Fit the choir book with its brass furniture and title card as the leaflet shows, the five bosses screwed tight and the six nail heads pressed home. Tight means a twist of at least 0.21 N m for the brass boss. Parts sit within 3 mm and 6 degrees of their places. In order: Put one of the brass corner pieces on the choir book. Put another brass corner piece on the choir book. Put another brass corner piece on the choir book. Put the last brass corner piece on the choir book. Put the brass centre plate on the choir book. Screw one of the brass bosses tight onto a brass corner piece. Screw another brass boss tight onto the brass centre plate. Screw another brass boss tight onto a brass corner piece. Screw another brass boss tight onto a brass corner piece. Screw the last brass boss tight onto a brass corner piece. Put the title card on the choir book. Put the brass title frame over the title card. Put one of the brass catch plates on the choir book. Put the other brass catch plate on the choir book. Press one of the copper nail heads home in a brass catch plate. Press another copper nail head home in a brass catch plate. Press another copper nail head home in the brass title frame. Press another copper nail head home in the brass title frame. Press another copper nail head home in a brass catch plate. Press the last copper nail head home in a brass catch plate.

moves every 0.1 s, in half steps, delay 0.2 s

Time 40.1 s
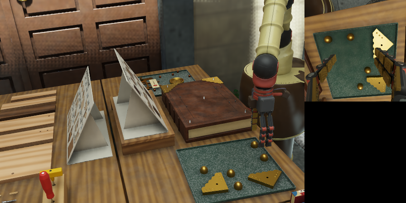C528 R588687507500600501512501401098e621560592

R513536405497496500500
R511542422497498500500
R506546454
R505548483
R503530500
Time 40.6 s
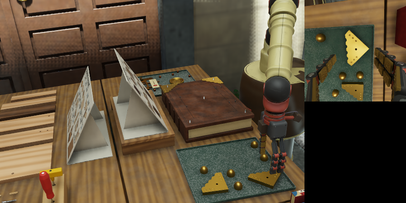C528 R590696488500600501515501401098e620578577

hold
R501496502
hold
hold
R500510503
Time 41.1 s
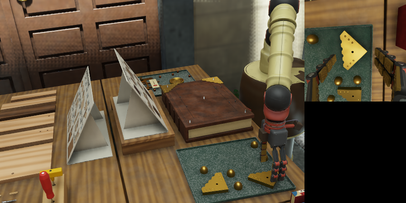C528 R591701487500600500515500401098e620580575

R498522504
R498530507
R498528507
R499528508
R500526510
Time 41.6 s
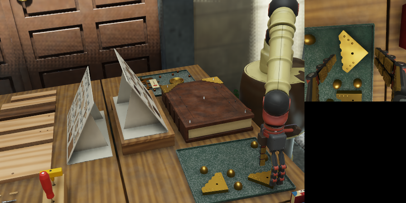C528 R590706488500600500515500401098e619583574

R501516507
hold
hold
hold
hold
hold
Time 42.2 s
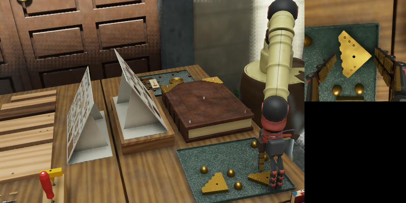C528 R590711489500600500515500401098e618584573

R501494504
hold
hold
hold
R500496503500500500471
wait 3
